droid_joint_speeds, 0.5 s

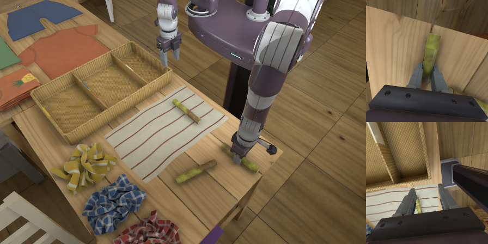R joints 6 -9 66 123 -34 0 -61, 222 -205 143, 0 0 -100, -100 0 0, 55. L joints 19 50 32 109 1 -11 -107, 311 274 16, 0 0 -100, 100 5 0, 25. Torso joints 801. Base. Camera 778 462 831, -42 -44 -79, -72 69 -1

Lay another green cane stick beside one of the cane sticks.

[0.00, -0.01, 0.05, -0.04, 0.00, 0.00, 0.00, 0.41, -0.11, -0.23, -0.05, 0.20, 0.01, 0.07, 0.10, 0.80, 0.006, 0.000, 0.000, 0.000]
